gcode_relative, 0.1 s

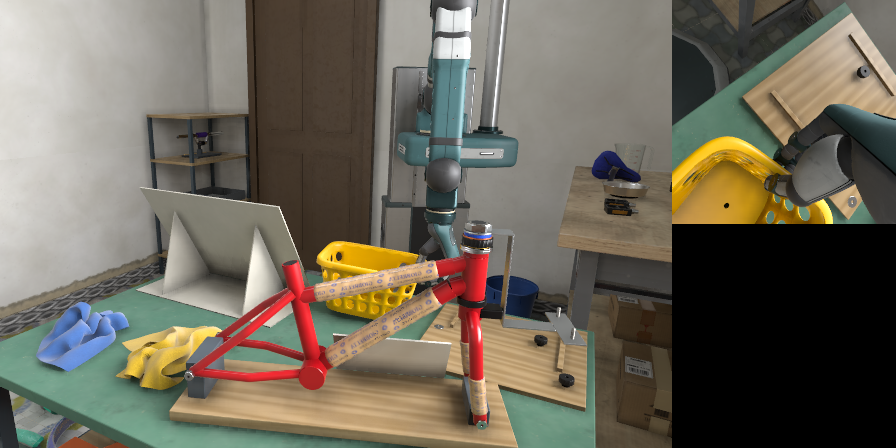R 418 -105 847, -22 -56 -80, 29 74 -60, 2, tips 15 37 124, 22 53 126, 4 54 125. Base. Camera 1439 -322 1234, -97 2 -26, 2 100 2

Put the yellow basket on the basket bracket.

G91 G1 X0.1 Y0.0 Z16.3 A0.0 B0.0 C0.0 S0.0
M100 (middle) 0.8 -1.2 -0.1
